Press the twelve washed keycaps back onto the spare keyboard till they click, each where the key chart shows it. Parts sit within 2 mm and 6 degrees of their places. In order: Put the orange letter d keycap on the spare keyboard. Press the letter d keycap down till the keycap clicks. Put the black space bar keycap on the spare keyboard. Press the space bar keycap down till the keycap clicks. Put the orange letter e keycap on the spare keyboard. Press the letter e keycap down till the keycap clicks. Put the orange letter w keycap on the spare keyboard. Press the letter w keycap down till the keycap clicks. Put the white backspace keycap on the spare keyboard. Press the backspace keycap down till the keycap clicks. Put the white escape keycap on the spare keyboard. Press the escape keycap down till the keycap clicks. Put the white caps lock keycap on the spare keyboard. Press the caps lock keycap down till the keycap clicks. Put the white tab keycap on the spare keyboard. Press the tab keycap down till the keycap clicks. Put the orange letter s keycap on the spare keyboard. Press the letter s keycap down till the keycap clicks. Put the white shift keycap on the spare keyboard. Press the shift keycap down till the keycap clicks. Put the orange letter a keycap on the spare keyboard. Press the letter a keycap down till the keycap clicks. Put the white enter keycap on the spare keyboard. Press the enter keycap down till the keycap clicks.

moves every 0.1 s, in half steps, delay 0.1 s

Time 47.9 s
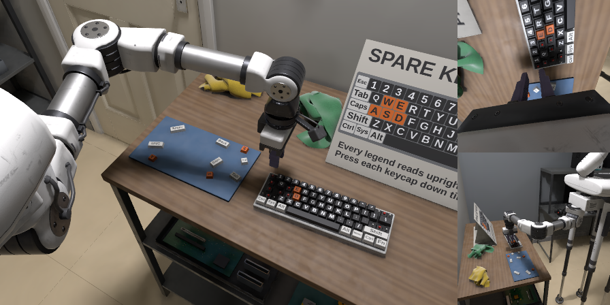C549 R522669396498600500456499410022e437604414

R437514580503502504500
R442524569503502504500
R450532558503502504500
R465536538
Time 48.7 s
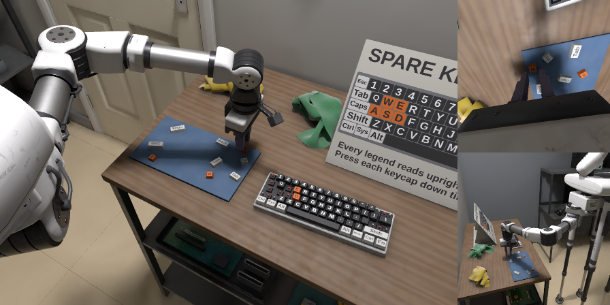C549 R505679416494600503454499411022e419606414

hold
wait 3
R499508502500502500500
R499516502500504500500
R499518502
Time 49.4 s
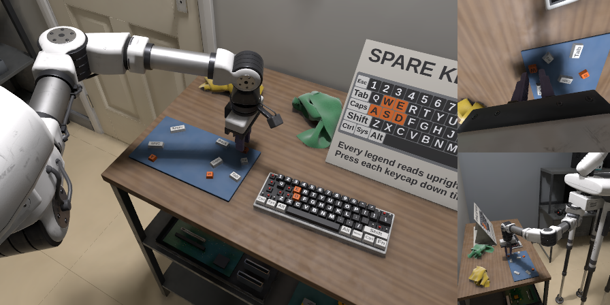C549 R505680416494600503453500412022e419607414

R499514502500502500496
R499510502
R500508500
R500504500500500500506
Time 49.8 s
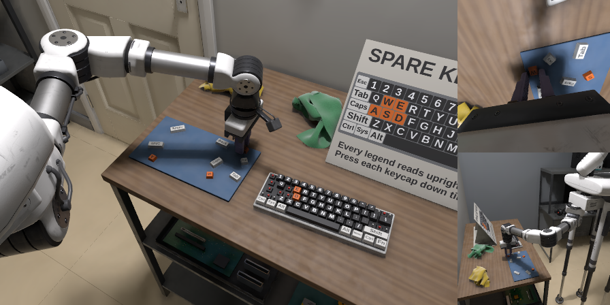C549 R505683417494600503452500412022e419608414

hold
R500500500500500500495
hold
hold
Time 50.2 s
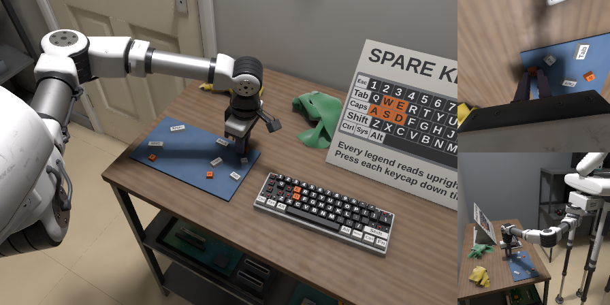C549 R505683417494600503452500412016e419609414

hold
R500490500
R500478500500502500500
R503470495500514500500
R509466487500530500500
R523462472500550500500
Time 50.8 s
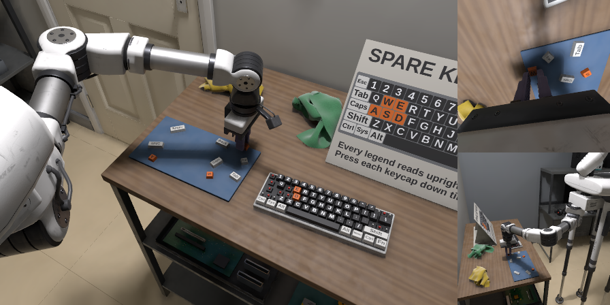C549 R505679416494600503449500414016e419607414

R536460455500564500500
R545468442500570500500e540492500
R550478438500572500500
R550488438500574500500
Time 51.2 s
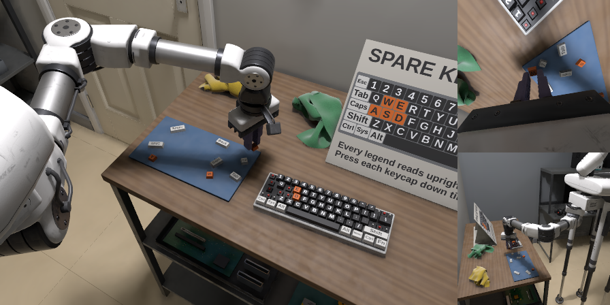C549 R512672407496600505417500444016e425603414

R551492439500574500500
R552502437500572500500
R551510439500572500500
R544518444500568500500
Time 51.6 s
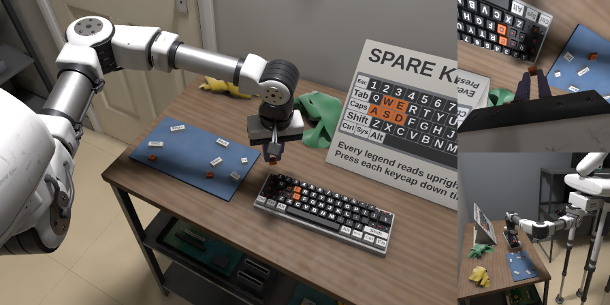C549 R523670394499600507400500495016e436603414

R537524454498558499500
R523526472498544499500
R512526486500530500500
R504520493500516500500
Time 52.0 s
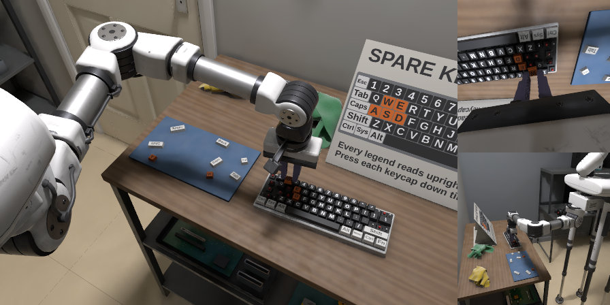C549 R531675384502600506407500538016e445605413

R501510498
R500504500
hold
hold
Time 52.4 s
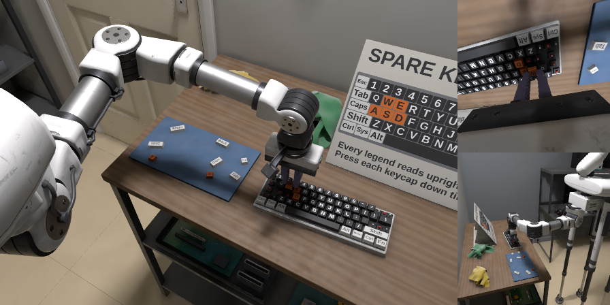C549 R532677383503600506410500545016e446607413

hold
hold
R500504500
R500510500
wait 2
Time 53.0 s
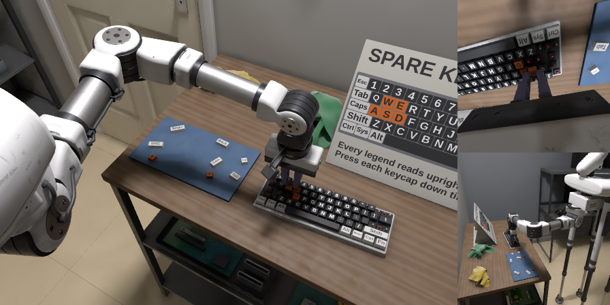C549 R532679383503600506410500544016e446607413

hold
hold
hold
R500500500500500500505
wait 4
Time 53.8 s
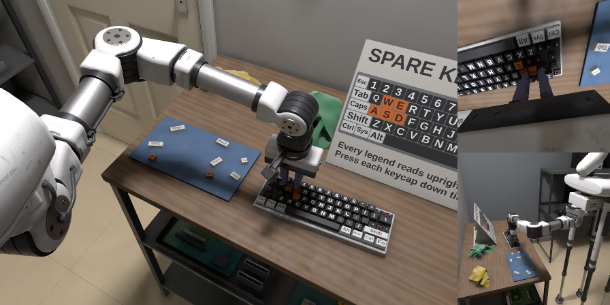C549 R532679383503600506410500544021e446608413

hold
R498498499496500503500
R493492492490500506500
R494490490488500505500
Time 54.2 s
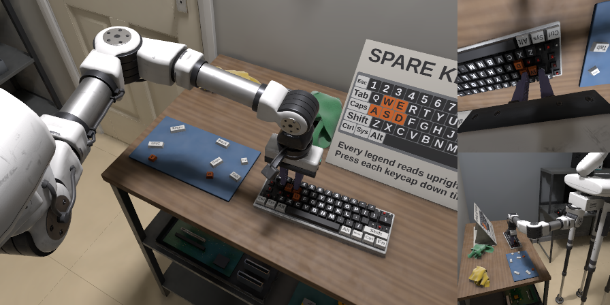C549 R531678383501600504410499544021e446608413

R496494496
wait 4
R500500500500500500480
hold
hold
hold
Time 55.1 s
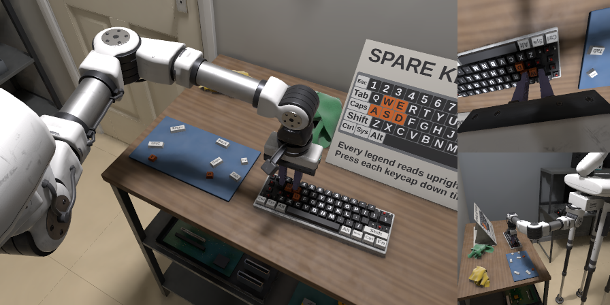C549 R530677382500600500410500544021e446608413

hold
hold
hold
hold
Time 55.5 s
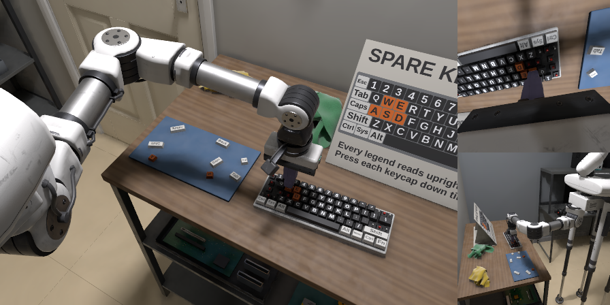C549 R530677382500600500410500544000e446608413

R501504498
R503508499
R503512499
R500516500
R500514500
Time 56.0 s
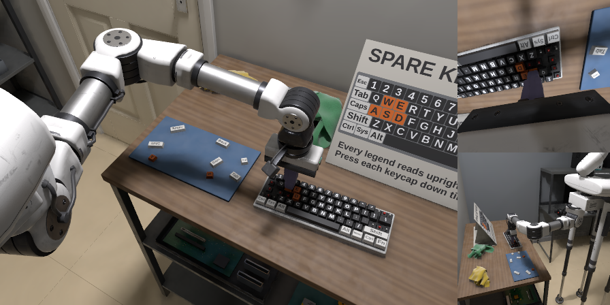C549 R531679382500600500410500544000e446609413

R499518502
R499518502
hold
hold
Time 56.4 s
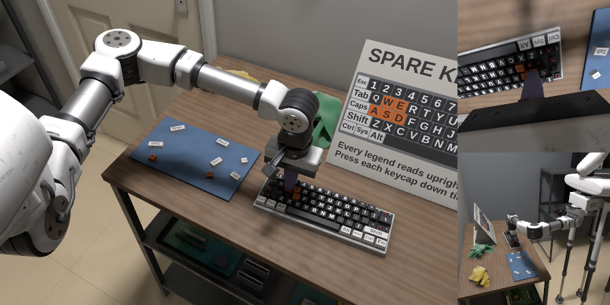C549 R531679382500600500410500544000e446609413

R500502500
R496486503499500502540
R487468512502502501540
R473458527503504499540
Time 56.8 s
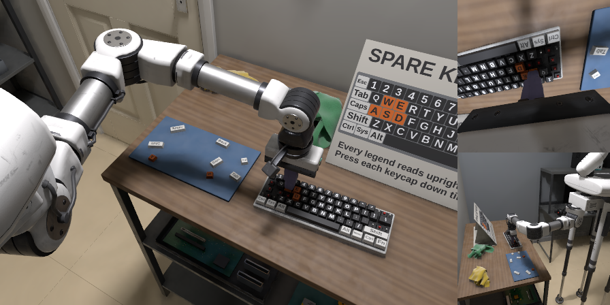C549 R531678382499600499410500544000e446608413

R451464553503506499540e432482510
R431474579503506499540e407490511
R420484592504508497528
R417494593504508497500
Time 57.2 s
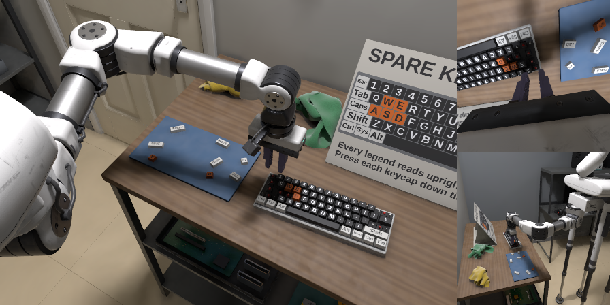C549 R521671393500600502412499548028e433605414

R415506592503508499500
R416514590503508499500
R425526581504508497500
R437532567504506497500
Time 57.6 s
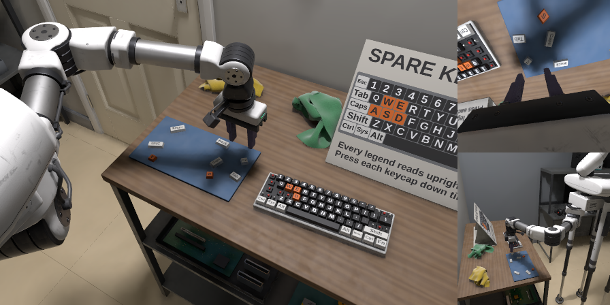C549 R502671412502600504415500553041e411604413

R460534544503504499500
R480532526502504501500
R495522511
R500512504
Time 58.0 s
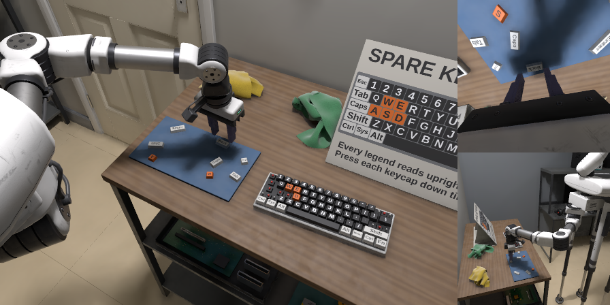C549 R493678422503600505417500557041e401607411

hold
hold
hold
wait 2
R500508500
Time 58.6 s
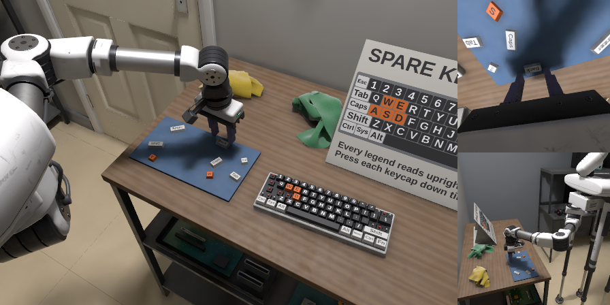C549 R493680423503600505418500557041e401608411

R500514500
R500516500
R501512498500500500496
R500508500
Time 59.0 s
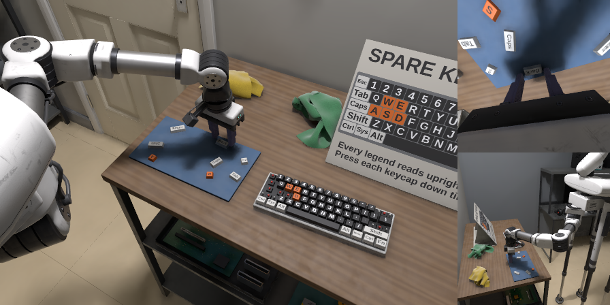C549 R493682423503600505418500557041e402609411

R500506500
hold
hold
R500500500500500500495
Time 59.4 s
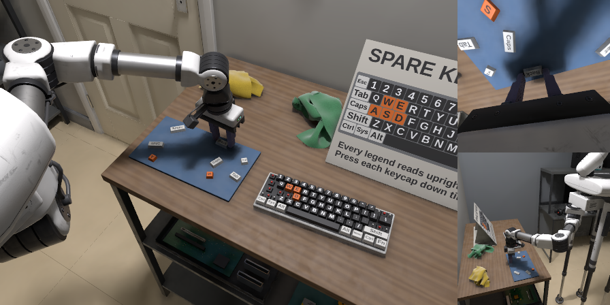C549 R493683423503600505418500557037e402610411

hold
hold
hold
R500490500
R502478496
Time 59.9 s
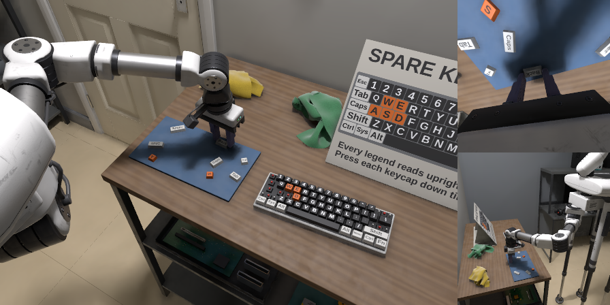C549 R493683423503600505418500557034e402610411

R514468489
R531466478500498500500
R557466462
R580470449500496500500e576494514
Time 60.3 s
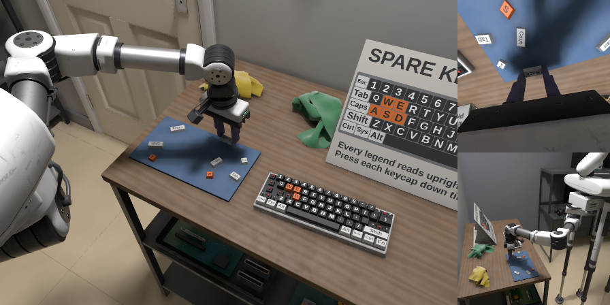C549 R497677419503600505417500556034e404607412

R594476438500494500500
R599482433500494500500
R599484433500496500500
R597488433500496500500
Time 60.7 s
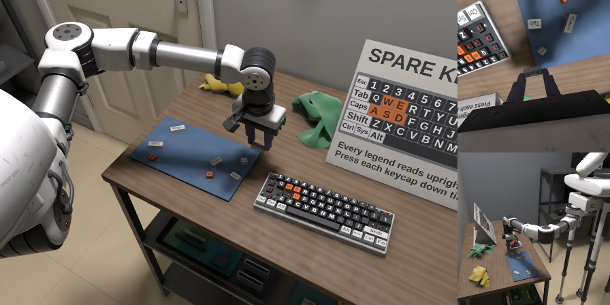C549 R518672406503600506415499553034e423605414

R597492433501494498500
R597494433
R599496433500496500500
R599498433500494500500
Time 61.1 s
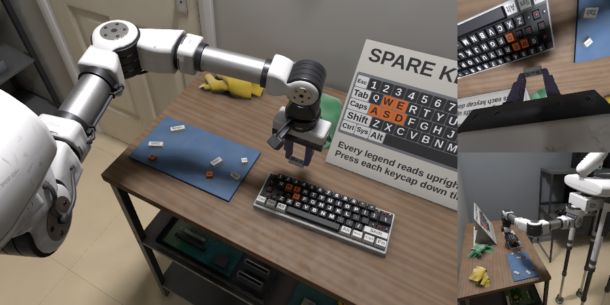C549 R539670392503600506413499550034e447604412

R599500433
R598502435499496497500
R598506435499494497500
R596508434501494498500
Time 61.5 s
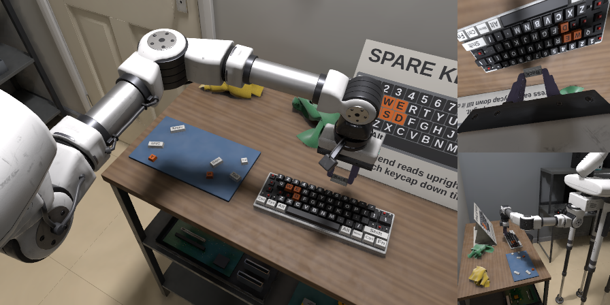C549 R560670379502600506411499547034e470605404

R589514440
R577522449500498500500
R556528465500496500500
R532526480
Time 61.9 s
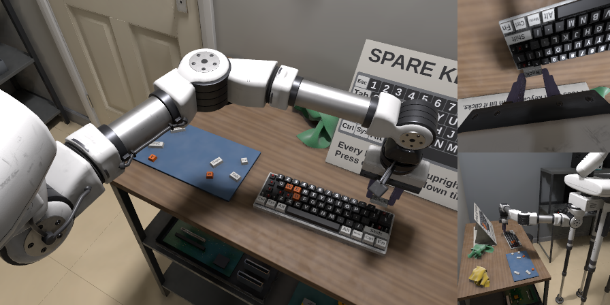C549 R578674367501600506410499544034e489608390

R513520493
R503512499
R500506500499500497500
hold
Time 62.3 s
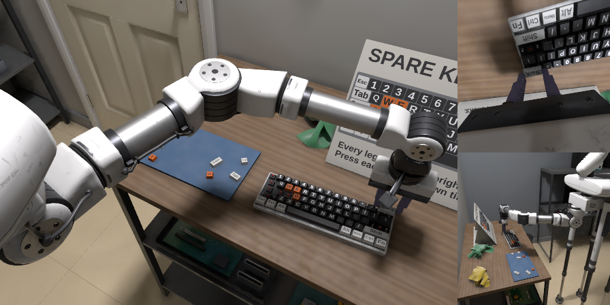C549 R581677365502600506410499543034e493610386

hold
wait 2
R497502501
R496504500
R496506498
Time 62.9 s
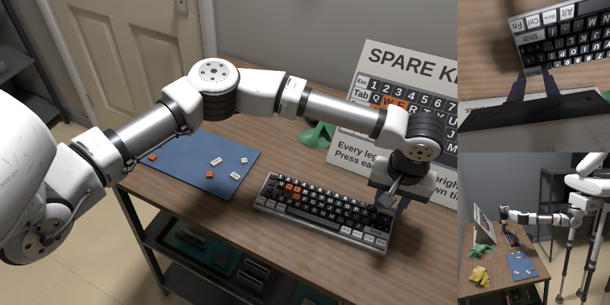C549 R581677365503600506410500543034e492610387

R498506499
R500506500
R500502500
hold
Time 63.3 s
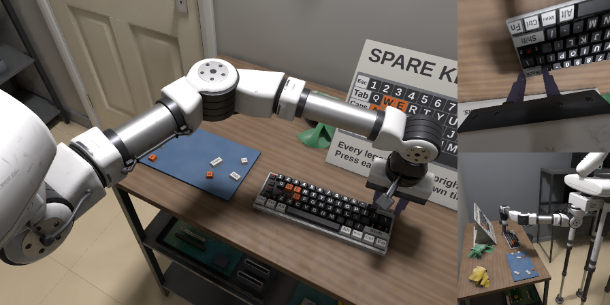C549 R580679365503600506410500543034e492611387

hold
hold
R501500498
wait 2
R500498500
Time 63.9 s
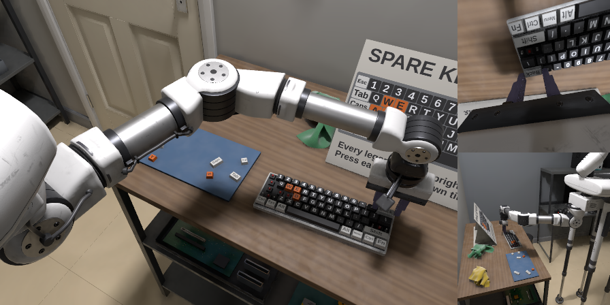C549 R580679364503600506410500543034e492611387

hold
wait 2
R500500500500500500505
hold
hold
